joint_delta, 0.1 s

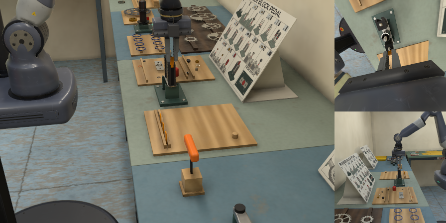R joints 4 29 92 0 59 -94, 482 -25 1005, 0 0 -100, 100 0 0, 11. Torso joints 540. Base. Camera 295 -1205 1456, 13 87 -47, 99 -15 -2

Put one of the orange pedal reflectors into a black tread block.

R499502502500496501498 B500500500
